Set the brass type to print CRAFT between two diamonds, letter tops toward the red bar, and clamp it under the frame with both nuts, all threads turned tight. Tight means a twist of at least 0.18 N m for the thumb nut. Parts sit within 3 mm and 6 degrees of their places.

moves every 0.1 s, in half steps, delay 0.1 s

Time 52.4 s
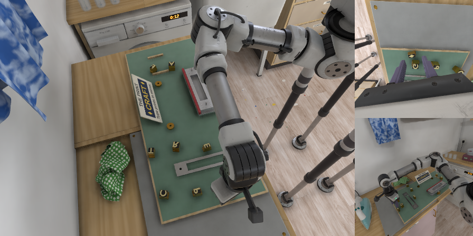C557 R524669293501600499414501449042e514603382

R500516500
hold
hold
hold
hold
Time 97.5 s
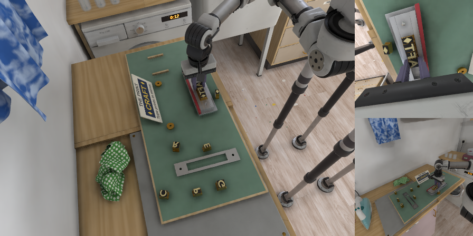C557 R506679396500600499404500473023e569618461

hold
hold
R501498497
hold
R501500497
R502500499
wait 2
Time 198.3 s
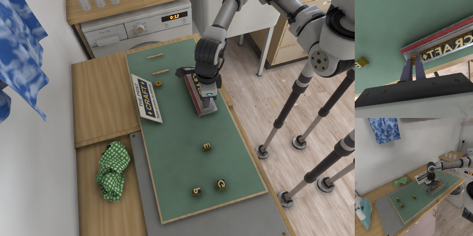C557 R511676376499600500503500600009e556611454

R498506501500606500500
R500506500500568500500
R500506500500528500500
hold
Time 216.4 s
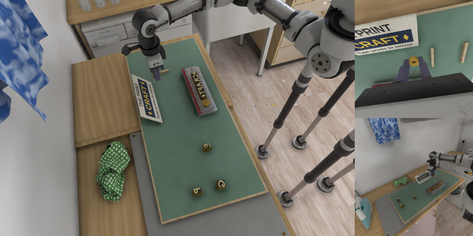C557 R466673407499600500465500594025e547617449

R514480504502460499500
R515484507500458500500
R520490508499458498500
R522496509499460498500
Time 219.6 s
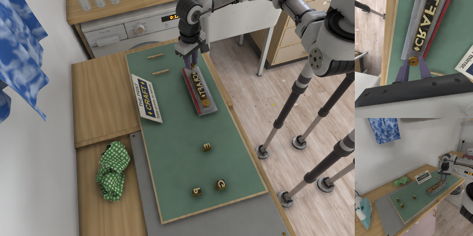C557 R500673418501600499430500428025e577625465

hold
R500502500
R499506503
R499508503
R498506501
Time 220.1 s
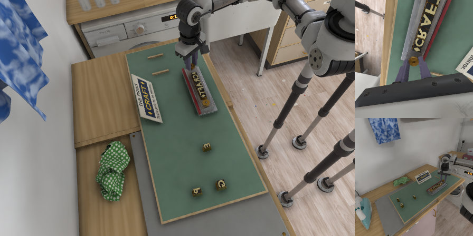C557 R500674418501600499430500428025e577626465

hold
hold
R500502500
R501502502
R501504502
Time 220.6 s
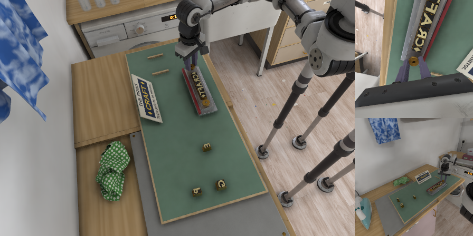C557 R500675418501600499430500428025e577626465

R500506500
R500506500
R500506500
R500506500
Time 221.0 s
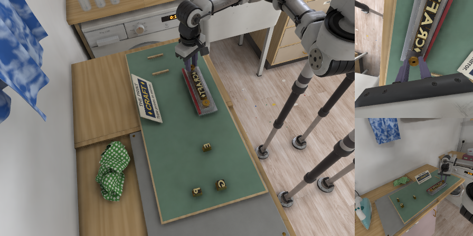C557 R500676418501600499430500428025e577626465

R500506500
R500506500
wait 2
R500506500500514500500
R500506500500528500500
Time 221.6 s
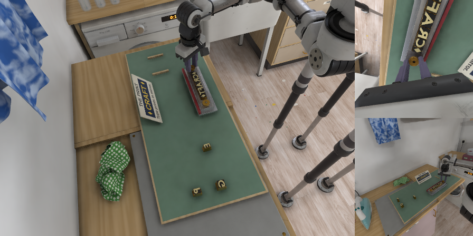C557 R500677418500600499430500428025e577627465

R500506500500536500500
R501506502500538500500
R501506502500538500500e500506500
R501506502500538500500
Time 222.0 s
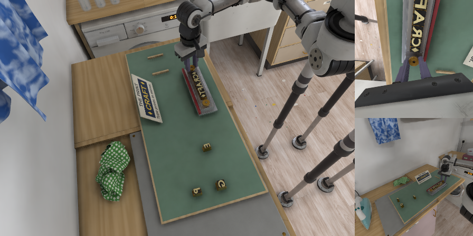C557 R500677418500600499416500445025e577626465

R501506502500538500500
R501506502500538500500
R501506502499538498500
R501506502499538498500
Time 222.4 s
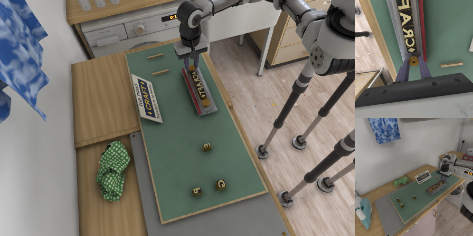C557 R500677418500600499405499469025e578626465

R501506502502538499500
R501506502502538499500
R503506501500538500500
R502506499500540500500
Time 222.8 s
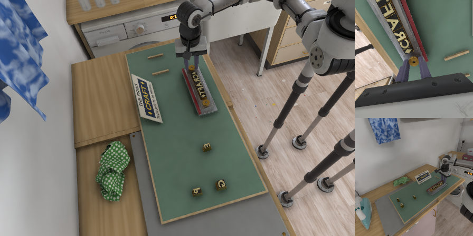C557 R500677418500600499400500495025e577626465

R503506501500540500500
R503506501499536498500
R503506501499522498500
hold
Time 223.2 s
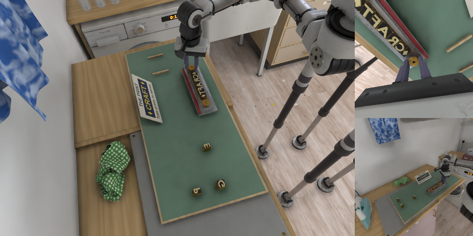C557 R500677418499600499402499522025e578625465

hold
R502504499
R500502500501502497514
R500502500501500497506
R501502502500500500500
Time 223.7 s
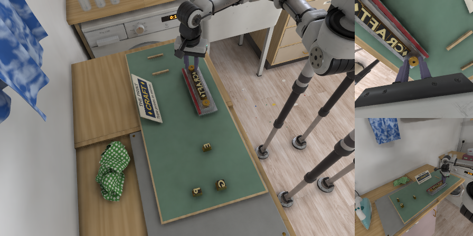C557 R500677418499600499403500526025e578625465

R502500499
hold
hold
hold
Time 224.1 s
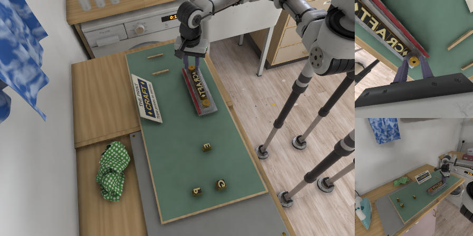C557 R500677418499600499403500526031e578625465

R498496501
R498492501
R498488501
R499488498
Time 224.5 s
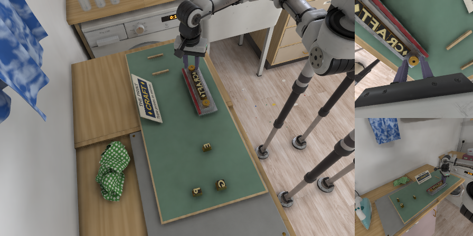C557 R500676418499600499403500526031e578625465

hold
R500498500
hold
R500500500500500500495
R500500500
R500500500500500500495
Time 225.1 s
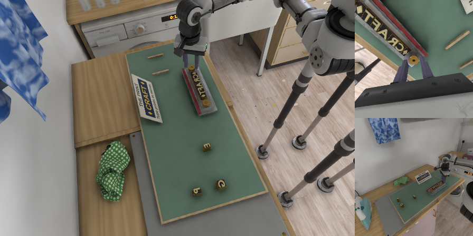C557 R500674418499600499403500526031e577624465

hold
R500500500500500500495
hold
R500500500500500500495
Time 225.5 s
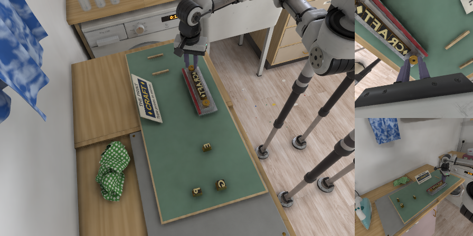C557 R500674418499600499403500526021e577624465

hold
R500500500500500500495
hold
hold
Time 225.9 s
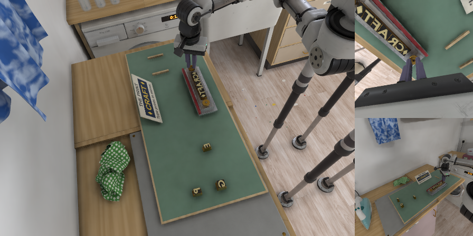C557 R500674418499600499403500526011e577624465

hold
R500504500
R500508500
R499510498500500500503
hold
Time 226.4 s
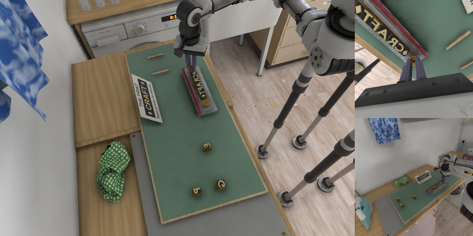C557 R500675418499600499403500526011e577624465

hold
R500504500500500500496
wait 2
R500504500500544500505
R500504500500588500500
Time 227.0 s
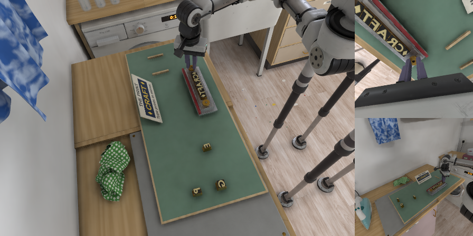C557 R500675418499600499403499526014e577624465

R500504500500610500500e500500500
R500504500500612500500
R501504502500612500500
R501504502500612500500
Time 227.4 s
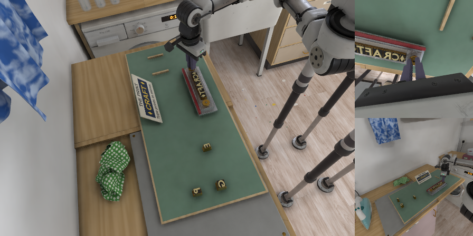C557 R500675418499600500441500581009e577623465

R501504502500612500500
R502504499500612500500
R502504499500612500500
R502504499500612500500
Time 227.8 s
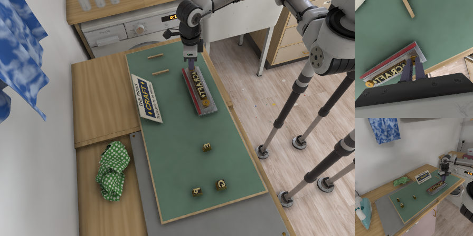C557 R500675419499600500516500599009e578621465

R502504499499612498500
R502504499499612498500
R502504499500612500500
R500504500500612500500e502490499
